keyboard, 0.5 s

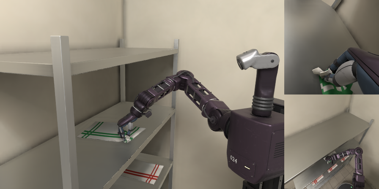R -75 435 957, -2 100 -1, -97 -2 -23, 0, tips 12 31 105, 18 42 106, 2 42 107, -10 38 102, -24 40 92. Camera 1552, 0 23 97, 100 -1 0

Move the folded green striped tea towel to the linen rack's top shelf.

> z26 thumb -6 -54 27 index 2 41 13 middle -1 31 8 ring 0 18 0 little 0 18 1
